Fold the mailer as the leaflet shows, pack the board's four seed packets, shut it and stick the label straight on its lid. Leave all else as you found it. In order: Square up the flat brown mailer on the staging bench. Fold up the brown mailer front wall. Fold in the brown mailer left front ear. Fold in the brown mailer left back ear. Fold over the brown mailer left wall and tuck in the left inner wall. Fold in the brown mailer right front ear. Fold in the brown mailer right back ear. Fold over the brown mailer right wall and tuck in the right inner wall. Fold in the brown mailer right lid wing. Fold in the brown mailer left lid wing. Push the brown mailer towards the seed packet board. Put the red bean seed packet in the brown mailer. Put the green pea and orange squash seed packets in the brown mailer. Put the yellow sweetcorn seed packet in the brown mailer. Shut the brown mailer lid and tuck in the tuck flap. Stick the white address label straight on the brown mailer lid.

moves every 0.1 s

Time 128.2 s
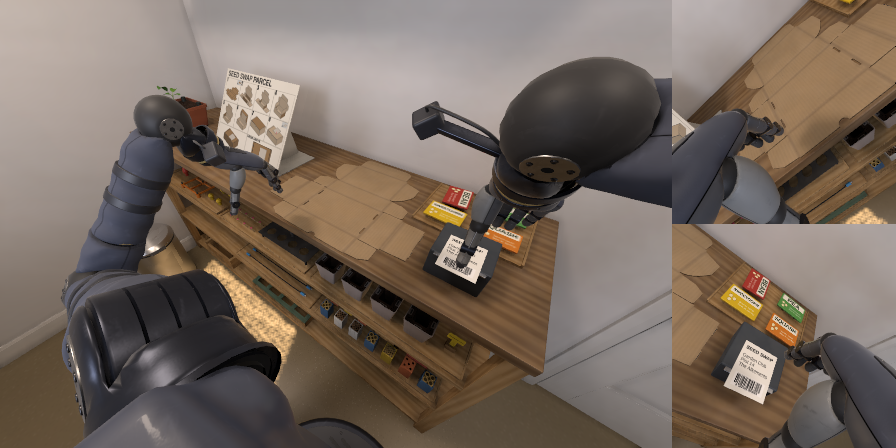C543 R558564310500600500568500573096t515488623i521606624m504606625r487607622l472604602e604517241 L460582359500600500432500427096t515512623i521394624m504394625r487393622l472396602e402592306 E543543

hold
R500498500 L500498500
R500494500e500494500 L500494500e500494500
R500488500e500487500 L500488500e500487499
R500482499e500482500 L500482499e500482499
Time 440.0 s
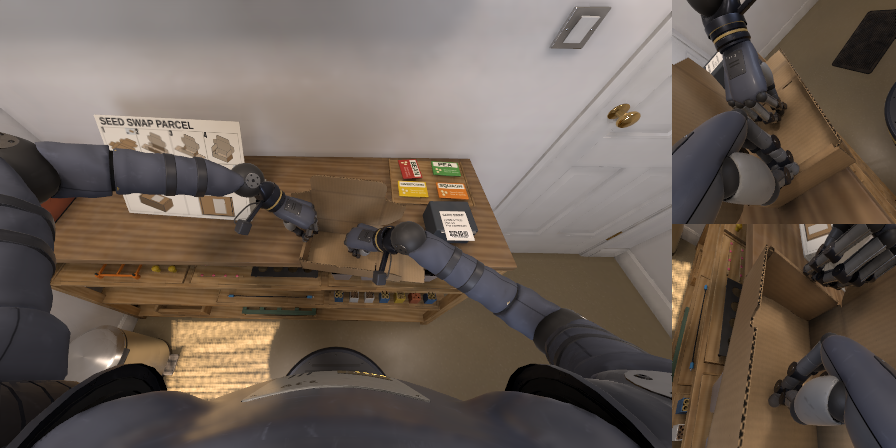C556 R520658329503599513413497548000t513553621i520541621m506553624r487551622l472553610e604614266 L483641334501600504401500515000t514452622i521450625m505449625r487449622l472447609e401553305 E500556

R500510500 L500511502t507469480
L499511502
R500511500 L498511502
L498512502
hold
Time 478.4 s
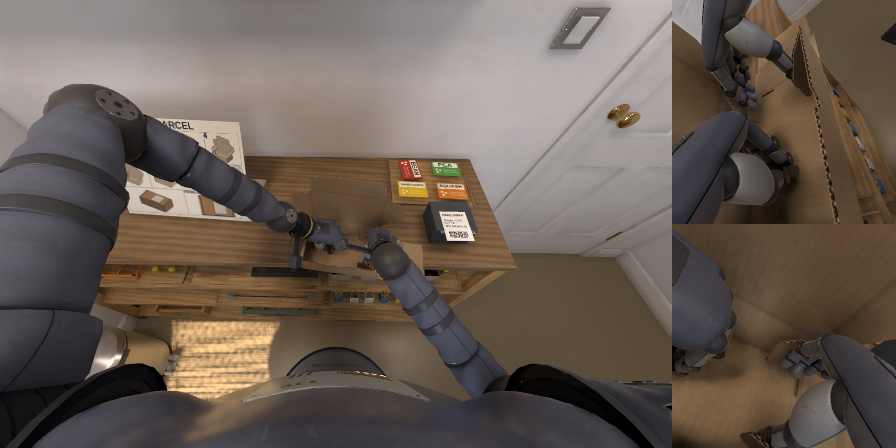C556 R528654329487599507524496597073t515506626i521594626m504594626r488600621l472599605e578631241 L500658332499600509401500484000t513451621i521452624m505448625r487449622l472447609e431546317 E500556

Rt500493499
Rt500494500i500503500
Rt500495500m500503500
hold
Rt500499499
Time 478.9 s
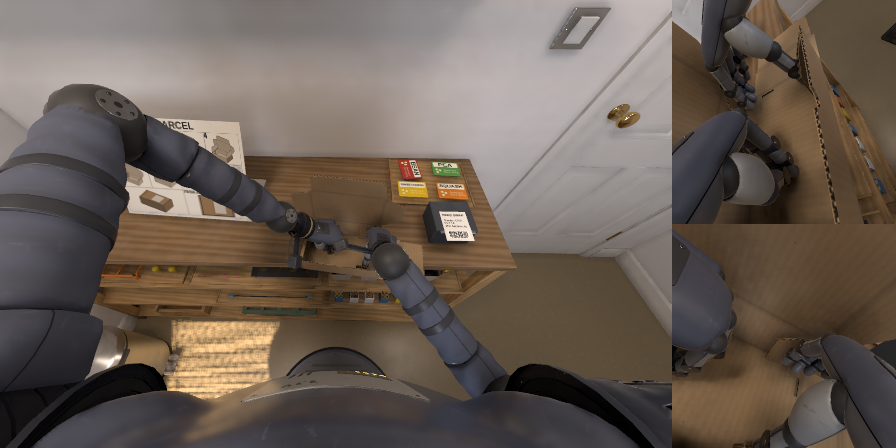C556 R528654329487599507524496597083t515498626i521598626m504596626r488600621l472599605e578631241 L500658332499600509401500484000t513451621i521452624m505448625r487449622l472447609e431546317 E500556

Rt500504500i500498500m500501499
Rt500514500i500491500m500493499r500493500l501495502
R502500501500500501500t501527499i500484501m500489499
R504500501500499502500t502539494i500478500m500487499r500491500l500493503
R504500500499499502500t503536491i500479498m500487499r500491500l500492502
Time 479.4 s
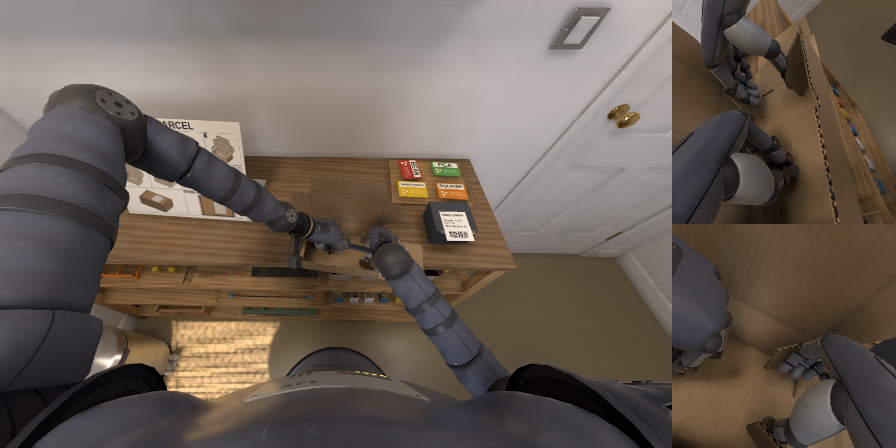C556 R529654329485599507523496597043t516525625i521581627m504586625r488592621l473594607e579630241 L500658332499600509401500484000t513451621i521452624m505448625r487449622l472447609e431546317 E500556

R504499500499499502500t503531487i500476494m501480497r500486500l500487502
R505499500500499502500t501512494i500485495m500486498
R506499500500499503500t499498500i500495498m500493499l499496500
R510499499500499503500t498488505i500503501m500501501r500497500l500498500
R515498499501500503500t498480508i500508503m500503502r500496500l500496500
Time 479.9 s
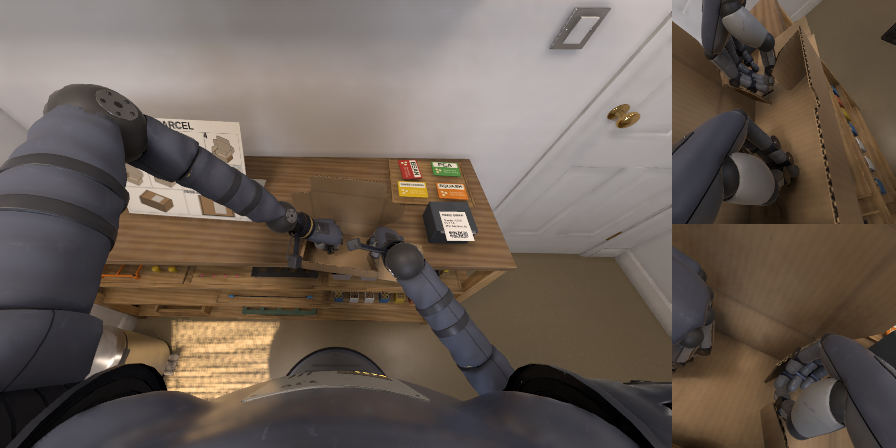C556 R532653328481598507522497598004t517546617i521561622m504569623r488578621l472581609e584629239 L500658332499600509401500484000t513451621i521452624m505448625r487449622l472447609e431546317 E500556

R517498498502500503500t498476507i500511503m500504502r500495500l500494500
R517498498502500503500t499481505
R516498496503500502500
R516498494503500501500e518492487
R516497494503500500500
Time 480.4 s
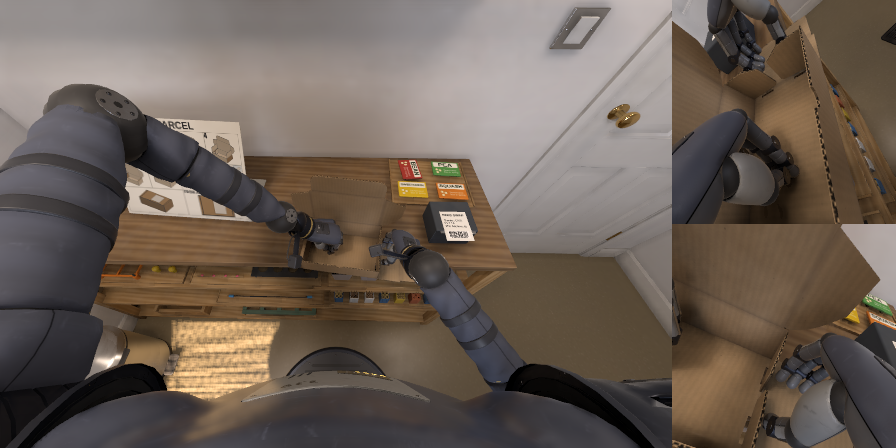C556 R541651325477597512522493597036t515522625i521572625m504573625r488574621l472575609e593626232 L500658332499600509401500484000t513451621i521452624m505448625r487449622l472447609e431546317 E500556

R515498493503500500500
R513498486506499498500
R511497479509498496500
R509496475510497495500
R508497475510497495500t500498499i500502500m500502500r500501500l500501500
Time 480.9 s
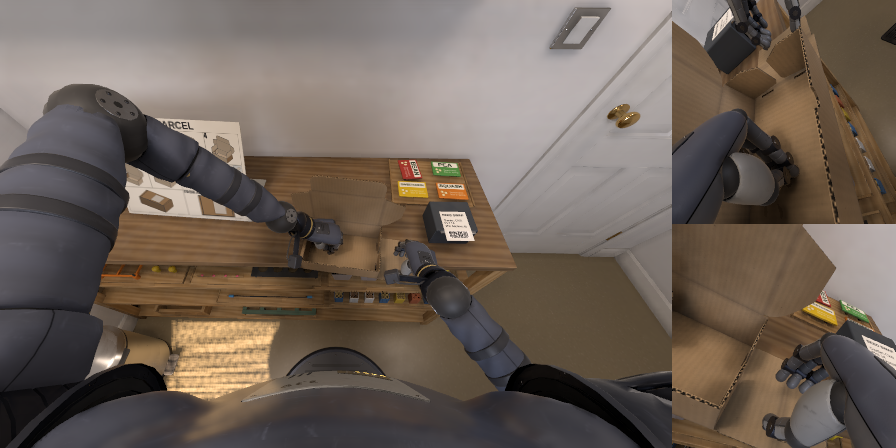C556 R548649316481595524518480596036t515521625i521572625m504573625r488573621l472575609e600620217 L500658332499600509401500484000t513451621i521452624m505448625r487449622l472447609e431546317 E500556

R505501475509498496500
R500506475509499497500t500497500i500503500m500503500r500503500l500503500 L498509500
R497508474510499498500e490485457
R497508474510499498500t500496500i500504500m500503500r500504500l501504500
R497509475509498498500t500497500
